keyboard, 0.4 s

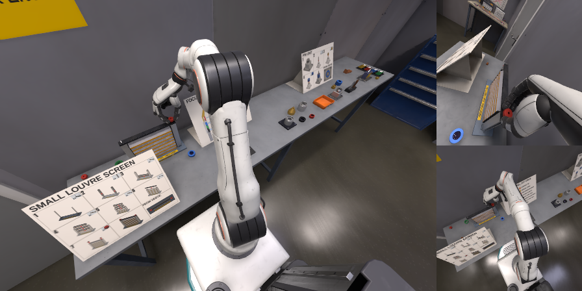R -237 543 600, 1 100 -1, -97 0 -23, 18, tips 21 48 176, 33 85 178, 9 90 178, -14 61 79, -31 59 72. Base. Head -34 52. Camera 778, 0 79 62, 100 0 0

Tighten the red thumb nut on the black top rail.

> a2 r1 e24 x15 thumb 0 1 0
